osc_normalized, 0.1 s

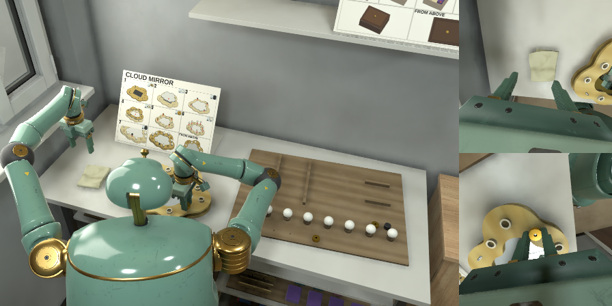R 453 -109 53, 0 -1 -100, -90 44 0, 24. L 674 269 141, 0 -1 -100, -46 -89 0, 70. Base. Camera -585 -162 1163, 76 -7 -65, -7 -100 2

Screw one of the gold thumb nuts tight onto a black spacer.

[0.000, 0.000, 0.003, 0.000, 0.000, 0.076, 0.30, 0.000, 0.000, 0.000, 0.000, 0.000, 0.000, -0.27, 0.000, 0.000, 0.000]
